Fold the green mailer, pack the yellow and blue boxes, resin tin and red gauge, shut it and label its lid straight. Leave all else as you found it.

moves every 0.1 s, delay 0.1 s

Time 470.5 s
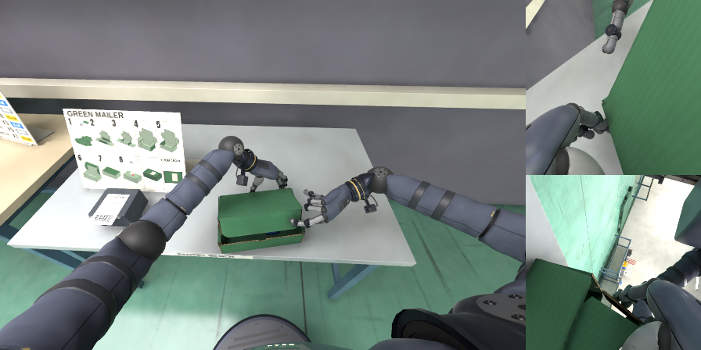C548 R529624331417541539458499409096t515488623i524606624m506606625r490540566l478539559e624582276 L504640358500600500401500484096t515512623i521403626m504394625r488393622l472396602e436600293 E490548

R500507500504501500500 Li501498500
R501507500504500500500 Li501499500
R501507500504500500500 Li501501500
R500507500504501500500
R500506500504501500500 Li501501501
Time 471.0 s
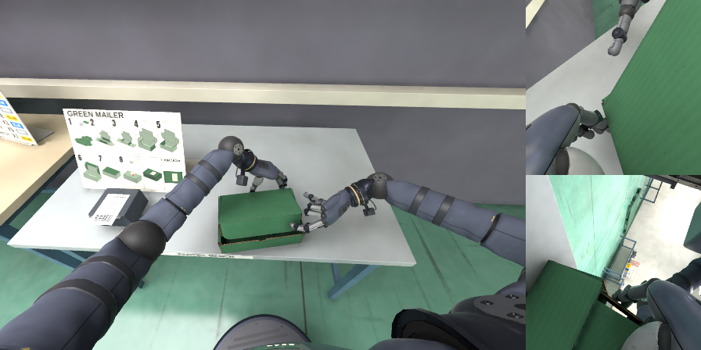C548 R529628330417537541458505410096t515488623i524605624m507606625r490540566l478539559e625582275 L504640358500600500401500484096t515512623i521403626m504394625r488393622l472396602e436600293 E490548

R500506500503500500500i500497501m500498501 Li501502501
R500506501503500501500 Li501500500
R500506501503501500500 Li501500499
R500504501502501500500m500498500 Li501498499
Li501498500
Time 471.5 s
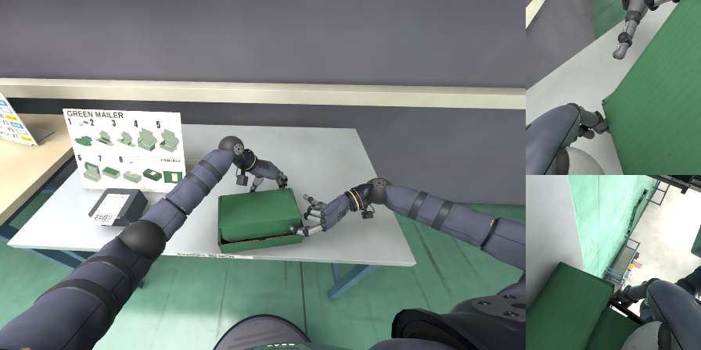C548 R529630329417534543457510410096t515488623i524605625m506606625r490540566l478539559e625583274 L504640358500600500401500484096t515512623i521403626m504394625r488393622l472396602e436600293 E490548

Li501500501
Ri500498501 Li501500500
Li502500499
R500500500 Li502499499
R500500498 Li502495498
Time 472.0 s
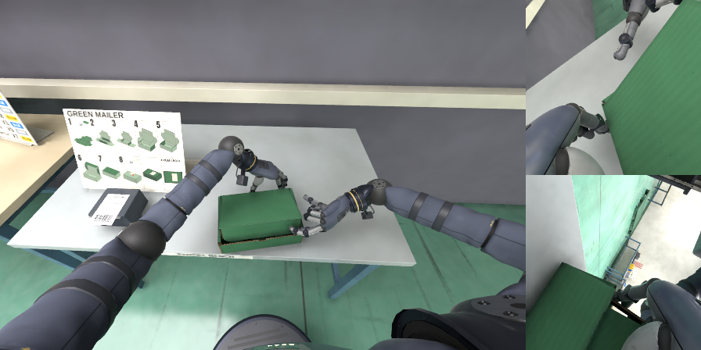C548 R529631329417534543457510410096t515488623i524606624m506607625r490540566l478539559e625583274 L504640358500600500401500484096t515512623i521403627m504394625r488393622l472396602e436600293 E490548

R500500496 Li502494498
R500499494 Li502492497
R501498493m501499501 Li502492497
R503497493i501498501 Li502491497
R509493493m500501500 Li501491497
